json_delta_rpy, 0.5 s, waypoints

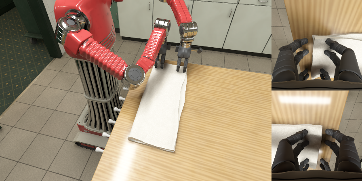R 421 5 918, 1 -1 -100, -5 100 -1, 47, tips 18 -32 146, 18 32 146, -18 32 146, -18 -32 146. L 552 -2 917, 1 -1 -100, 0 -100 1, 47, tips 19 31 146, 18 -32 146, -18 -32 146, -18 31 146. Camera 550 -923 1641, -21 67 -72, 96 27 -3

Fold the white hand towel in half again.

{"right": {"position": {"x": -0.2, "y": 0.2, "z": -3.8}, "rotation": {"roll": 0.3, "pitch": 0.3, "yaw": 0.0}, "grip": 0.31, "thumb": {"thumb_x": 0.0, "thumb_y": 4.2, "thumb_z": -0.2}, "index": {"index_x": 0.0, "index_y": -4.0, "index_z": 0.0}, "middle": {"middle_x": 0.0, "middle_y": -5.0, "middle_z": 0.0}, "ring": {"ring_x": 0.0, "ring_y": 4.1, "ring_z": 0.8}}, "left": {"position": {"x": 0.1, "y": 1.3, "z": -4.7}, "rotation": {"roll": 0.6, "pitch": 0.2, "yaw": 0.0}, "grip": 0.30, "thumb": {"thumb_x": 0.0, "thumb_y": -4.1, "thumb_z": 0.0}, "index": {"index_x": 0.0, "index_y": 5.0, "index_z": 0.0}, "middle": {"middle_x": 0.0, "middle_y": 5.0, "middle_z": 0.0}, "ring": {"ring_x": 0.0, "ring_y": -3.2, "ring_z": 0.9}}}
